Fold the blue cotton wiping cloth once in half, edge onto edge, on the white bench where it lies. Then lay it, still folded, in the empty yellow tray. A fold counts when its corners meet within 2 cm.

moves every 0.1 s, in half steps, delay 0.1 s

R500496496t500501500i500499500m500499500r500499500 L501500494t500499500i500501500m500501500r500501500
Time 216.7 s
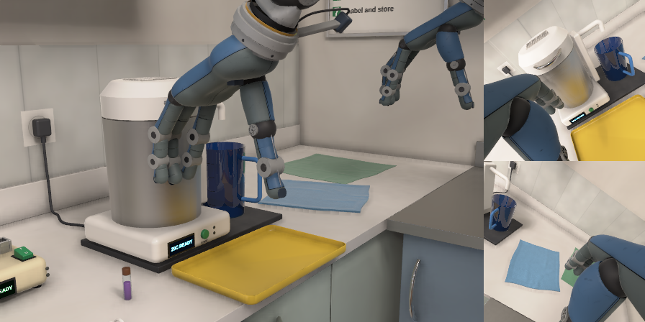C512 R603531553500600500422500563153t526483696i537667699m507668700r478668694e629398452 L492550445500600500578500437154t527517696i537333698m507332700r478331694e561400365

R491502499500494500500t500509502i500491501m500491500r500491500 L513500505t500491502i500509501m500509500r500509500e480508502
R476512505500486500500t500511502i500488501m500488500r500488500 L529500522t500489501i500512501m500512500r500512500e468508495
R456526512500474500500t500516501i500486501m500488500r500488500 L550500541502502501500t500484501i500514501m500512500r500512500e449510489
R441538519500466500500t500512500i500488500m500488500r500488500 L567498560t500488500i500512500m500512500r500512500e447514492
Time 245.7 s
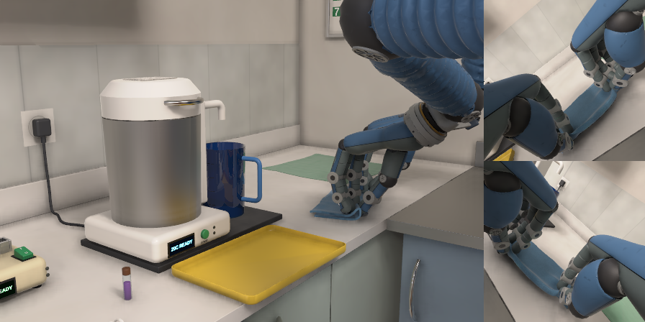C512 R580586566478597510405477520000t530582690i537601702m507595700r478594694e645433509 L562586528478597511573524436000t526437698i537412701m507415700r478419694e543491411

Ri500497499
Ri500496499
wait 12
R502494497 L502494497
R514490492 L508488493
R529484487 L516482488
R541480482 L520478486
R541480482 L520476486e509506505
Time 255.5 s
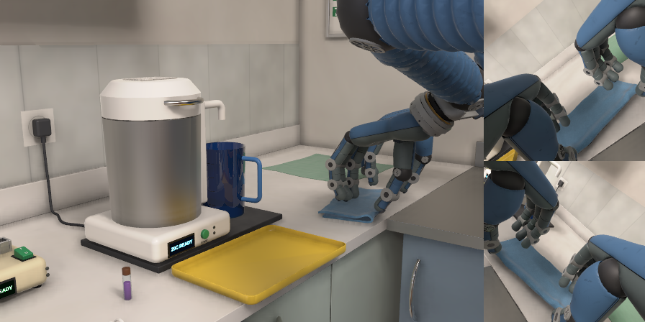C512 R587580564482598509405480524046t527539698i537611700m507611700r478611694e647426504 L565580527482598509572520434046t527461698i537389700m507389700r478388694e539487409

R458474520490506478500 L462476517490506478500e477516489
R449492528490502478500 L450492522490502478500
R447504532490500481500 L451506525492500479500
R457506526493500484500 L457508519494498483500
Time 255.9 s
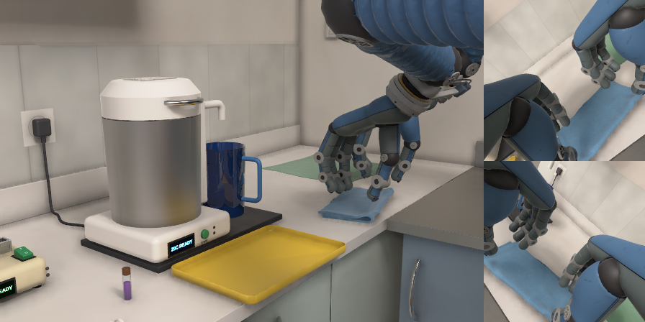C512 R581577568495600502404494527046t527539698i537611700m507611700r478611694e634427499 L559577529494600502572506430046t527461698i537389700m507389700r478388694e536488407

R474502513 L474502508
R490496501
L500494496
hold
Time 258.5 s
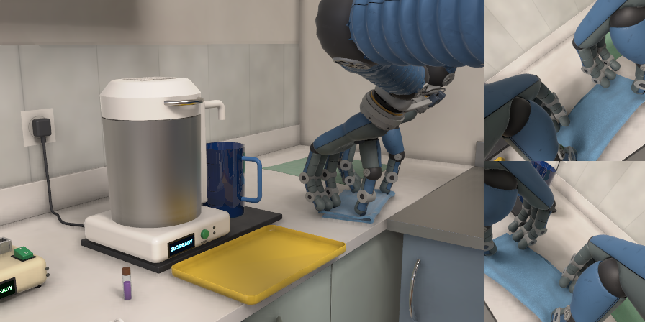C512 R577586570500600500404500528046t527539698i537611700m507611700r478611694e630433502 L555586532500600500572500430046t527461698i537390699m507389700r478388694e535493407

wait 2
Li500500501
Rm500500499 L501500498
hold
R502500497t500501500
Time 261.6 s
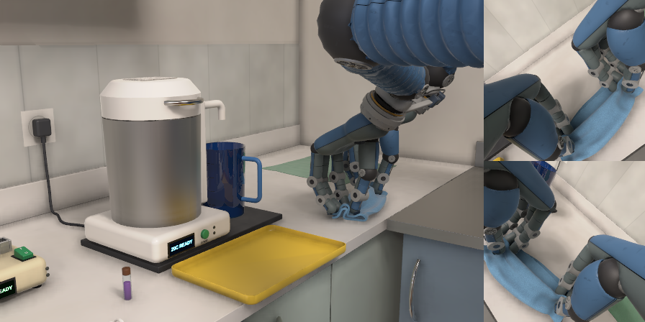C512 R577586569500600500404500528005t526556699i537587701m507588700r478586694e630434502 L555586532500600500572500430006t526444699i537412701m507412700r478417694e536493407

R504500498m500493499r500496500 L499500495m500506499
Rt501511497i500494498m500497498 Lt501490497i500506498m500502498
R505502499t502521494i499489496m500496497 L499502495t501481494i499511496m500504497
Rt503529491i499484494m501494496 Lt502472491i499516494m500507496
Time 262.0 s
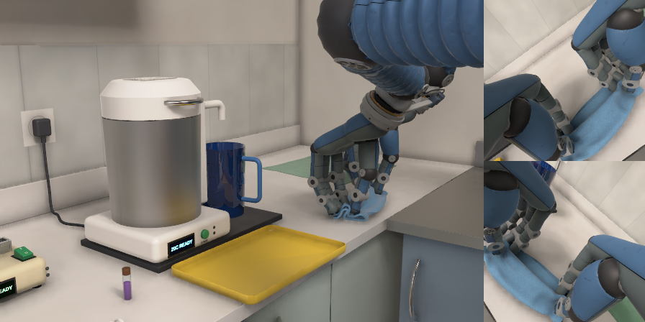C512 R577586569500600500404500528003t526556699i537586700m507584700r478581694e630434502 L555586532500600500572500430004t527444698i537413700m507415700r478419694e536493407

Ri499484494m501493496
R504500498t502527491 L499500495
hold
L500502496
R502502497
hold
L499500497
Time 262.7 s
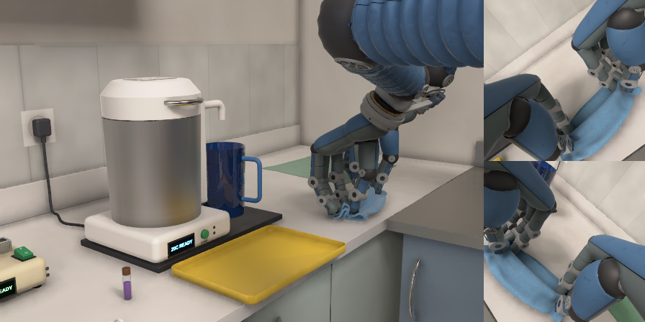C512 R577586569500600500404500528001t527559699i537586700m507585700r478581694e630433502 L555586532500600500572500430001t527441698i537413700m507415700r478419694e536493407

R502500497
L499502497
hold
R502502497
R501502494 L502500497
hold
L501502498
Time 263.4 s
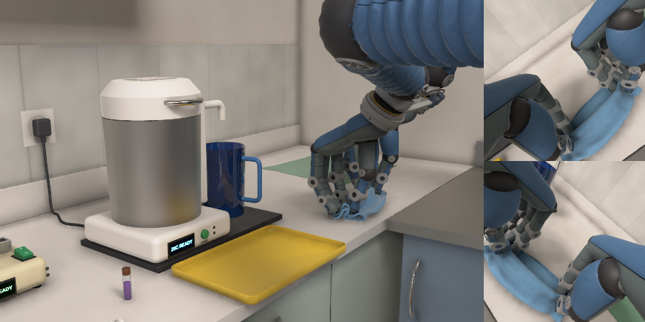C512 R577586569500600500404500528001t527559699i537586700m507585700r478581694e630433502 L555586532500600500572500430001t527441698i537413700m507415700r478419694e536493408

hold
hold
L502500497
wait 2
R507478492501500503500 L506478494501500503500
R514454487502500504500 L513454489502500504500
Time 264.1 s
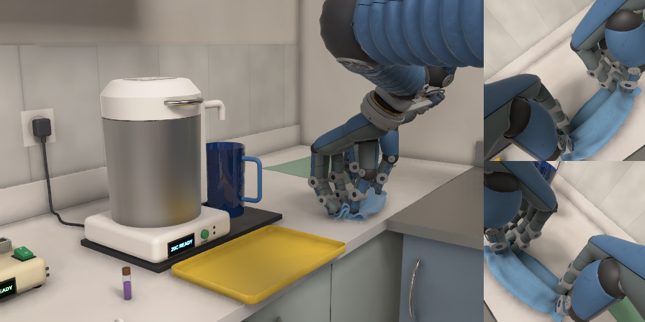C512 R577586569500600500404500528001t527559699i537586700m507585700r478581694e630433502 L556586532500600500572500430001t527441698i537413700m507415700r478419694e536493408

R523424481503500506500e525458480 L523424484503500506500e504464500
R530402476503498506500 L533402475505498507500e506454501
R535392467505496507500 L540392468505496507500e509446501
R539392465505494507500 L545392459502496508500e513442501
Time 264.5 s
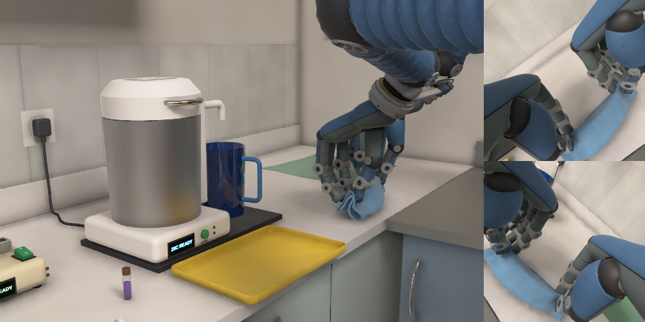C512 R580575567496600502404496528001t527559699i537587700m507585700r478581694e638422496 L559575530496600503572505431001t527441698i537413700m507415700r478419694e535484406

R541394461503494506500 L550392458502496508500e518440501
R543396462502494508500 L550394458502496508500e523442504
R541398466500496507500i499483494 L546396464502496508500e526446503
R537402473501496505500 L540402470500496507500e527450502
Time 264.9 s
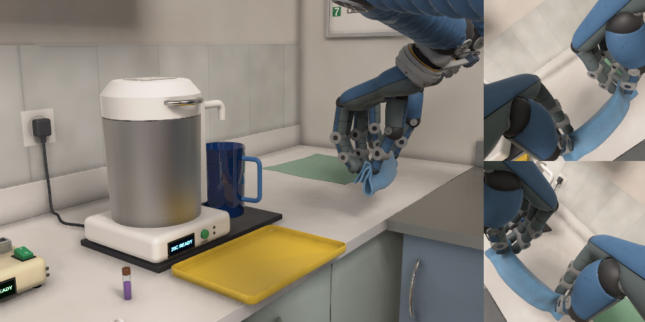C512 R586558561491599506404490525001t527559698i537587701m507585700r478581694e649409487 L567557524491599507573511433001t527441698i537413700m506415700r478419694e536472405

R528416479500498504500 L532416477499498506500e527462504
R521432484501498503500 L523432484
R513456489m500492497 L513456489
hold
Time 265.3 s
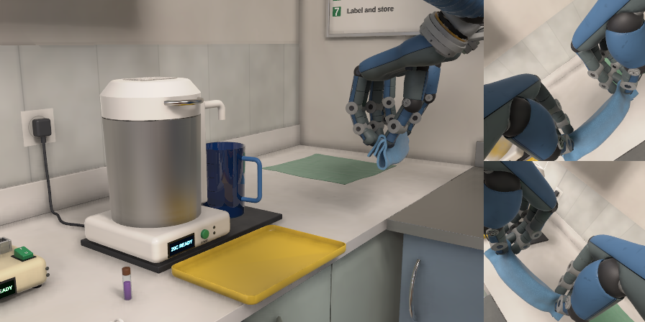C512 R591544558487599507404486524001t527559699i537587701m507585700r478581694e654402480 L572544521488599507574514434001t527441698i537413700m506415700r478419694e539465405

L502492497500500500500
Rt502527491m501492496
hold
hold
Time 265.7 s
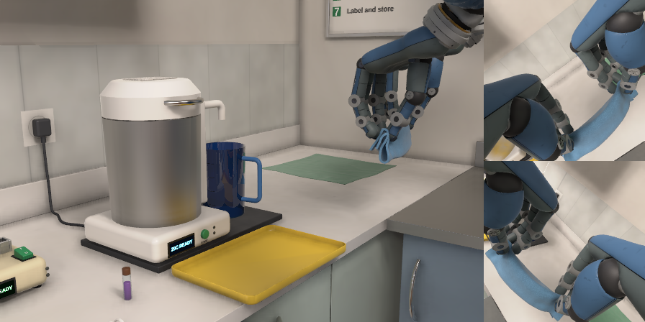C512 R592543558488599507404486523001t527559699i537586701m507584700r478581694e654402480 L572543521488599507574514434001t527441698i537413700m506415700r478419694e539465405

Ri499482493
hold
hold
hold
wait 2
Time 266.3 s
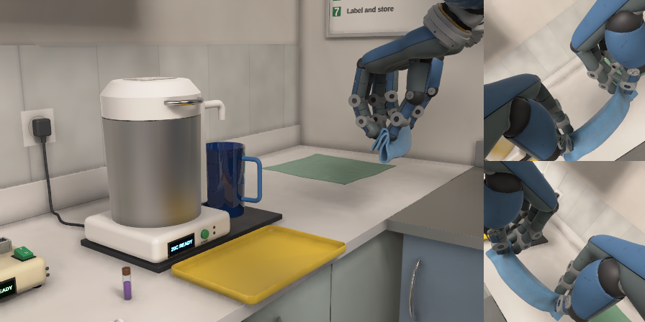C512 R592543558488599506404486523000t528559699i538586701m507584700r478581694e653402479 L572543521488599507574514434001t527441698i537413700m506415700r478419694e539465404

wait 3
R484508504 L485508503
R465520512 L466520510
R443536522499498497500 L444536521498498499500e491536504
R429546530 L429546526498498496500e485550505
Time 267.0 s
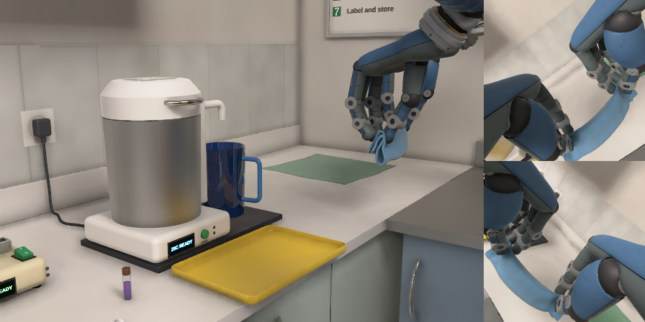C512 R587546560488599506404487523000t528559699i538586701m507584700r478581694e650405483 L568546522487599506574514434001t527441698i537413700m506415700r478419694e538467404

R418552533499498497500 L420552530e484554504
R414556533 L415556531e485556505
R411558534501498498500 L414558533501498498500e492556507
R414558533 L416560532e494558506
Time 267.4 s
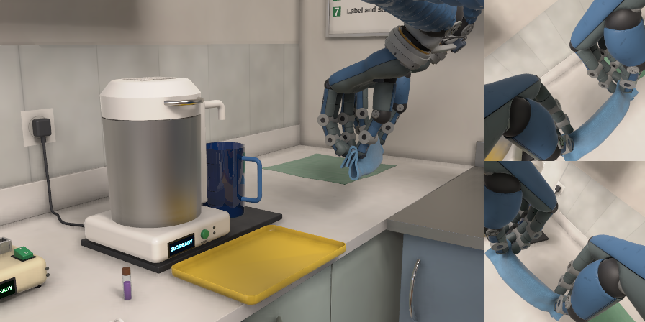C512 R573556566491599504403490522000t528559699i538586701m507584700r478581694e638415489 L554556528490599504575510434001t527441698i537413700m506415700r478419694e535474405

R425564530 L426564528503498499500e499560509
R438566524 L439568522e501564510
R458562517 L456562516504500500500e504554509
R473552510 L472554509e507546508
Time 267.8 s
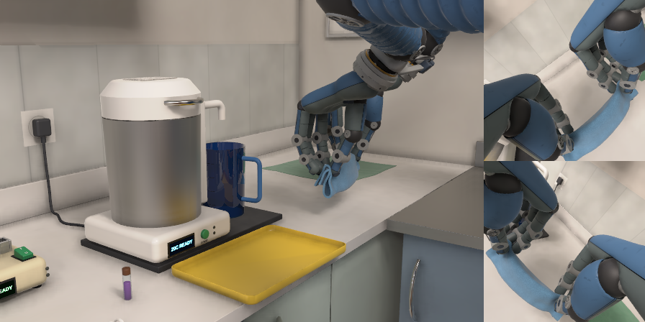C512 R563566571492600503403491521000t528559699i538586701m507584700r478581694e631424494 L544566533491600503575509435001t527441698i537413700m506415700r478419694e534481405

R496542500 L494542499e510536511
R513534489 L516534488e509532508
R529530482500500500500 L532530481503500499500
R534528481499500497500 L535530479499500497500
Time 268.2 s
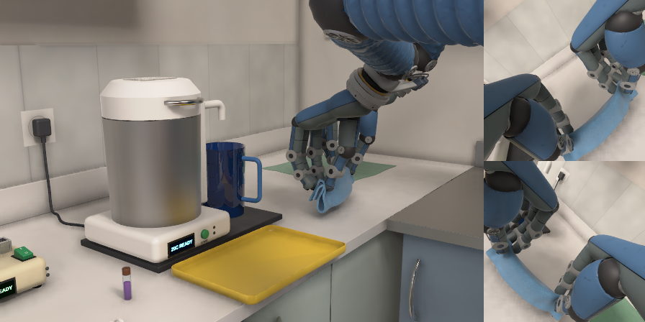C512 R562575571491600504403491522000t528559699i538586701m507584700r478581694e631430499 L543574533491599505575510435001t527441698i537413700m506415700r478419694e533486406

R518526489496500491500 L517530487494500490500
R496524500493500484500 L494526499490500485500
R479524508491500483500 L477522507491500483500
R474522508493500484500 L474520508495500485500
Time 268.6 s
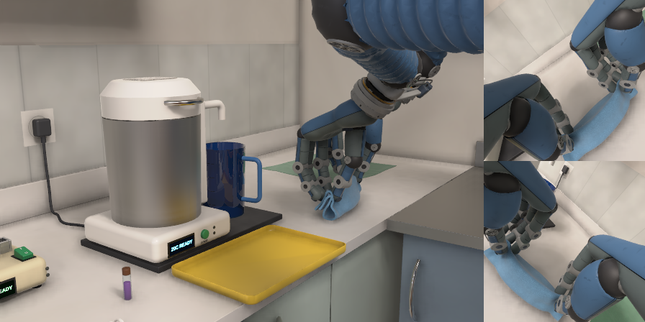C512 R564579570497600501402497522000t528559699i538586701m507584700r478581694e625434499 L545580532497600501576503435001t527441698i537413700m507415700r478419694e534489406

R490522501498500492500 L490520501
R510518492503502499500e488528512 L508518493503500499500
R524516486 L524514486
R528512484 L528514484
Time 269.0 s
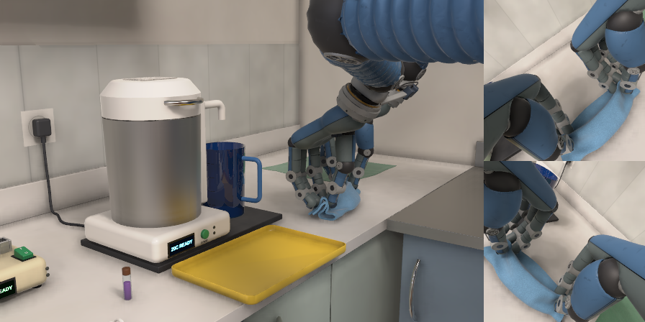C512 R563583571501600499402501522000t528559699i538586701m507584700r478581694e621437498 L544583533501600500575499434001t527441698i537413700m507415700r478419694e533491406

R519508488 L519508488
R510504492 L507504492e513522510
hold
R500498496 L500498496498500499500
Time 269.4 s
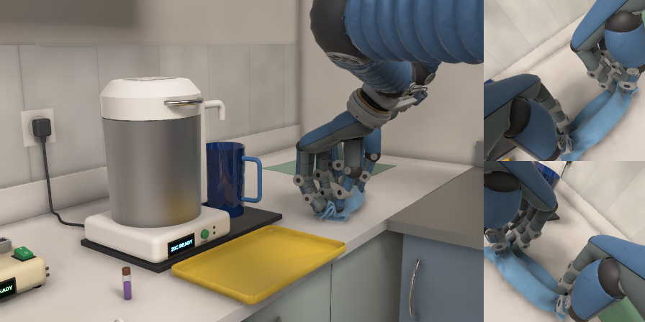C512 R566585569500600500403500523000t528559699i538586701m507584700r478581694e624436500 L547585531500600501576501435001t527441698i537413700m507415700r478419694e533492406

hold
hold
hold
L500496496
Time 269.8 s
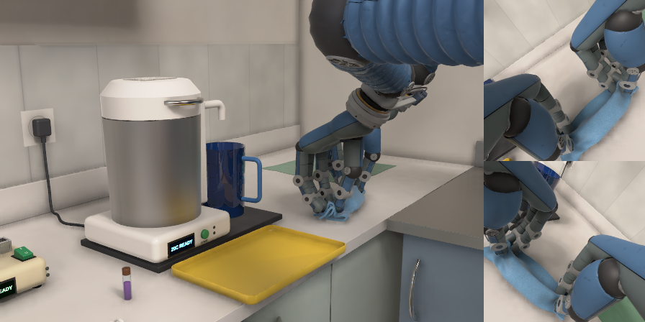C512 R566585569500600500403500523000t528559699i538586701m507584700r478581694e624436500 L547585531500600500576500434001t527441698i537413700m507415700r478419694e533493406

Rt501526491i498484494m500493497r500501500 Lt502476492m501506497r500499500
Rt500514495i499495497m500503499r499509501 Lt501488495i500504497m501497498r499490501
Rt499492498i499514499m500513499r499525502 Lt500509499i500485501m501487499r499474502
Rt499477500i499523500m500527500r500530500 Lt500522500i500481500m500480500r500470500
Rt499475500i499521500m500526500 Lt500525501i499474500m500483500
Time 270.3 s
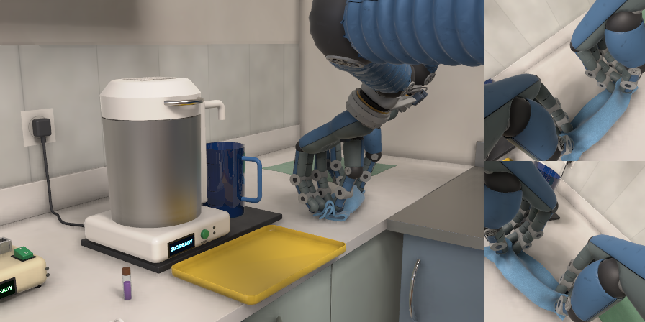C512 R566585569500600500403500522018t527553697i537597700m507596699r477602695e624436500 L547585531500600500575500434019t527448697i537402700m507403699r477397696e533493406

Ri500521499m500521500 Lt500517501i500484499m500483501r501489498
Rt500495500i500515499m500513500r500504499 Lt500505500i500493499
Ri500511499 Lm500494501
Rt500502500 Li500501500
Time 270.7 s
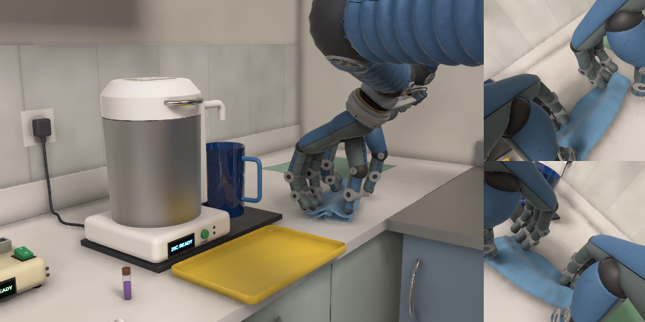C512 R566585569500600500403500522057t526535698i537619699m507619699r478613694e624436500 L547585531500600500575500434051t527464698i537387699m507387700r478386694e533493406

Ri500501500m501500500
Ri500499500m501498500
Ri500497500m500497500
Ri500496501m500496501
Ri500495501m500496501
Ri500496501m500496501
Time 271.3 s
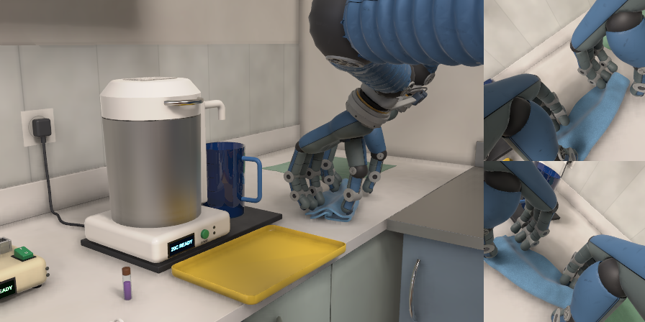C512 R566585569500600500403500522053t526537698i537616700m507616700r478614693e624436500 L547585531500600500576500434051t527464698i537387699m507387700r478386694e533493406

Ri500496500m500497500
Ri500497500m500497500
hold
hold
Rm499500500
Ri501499500m499500499
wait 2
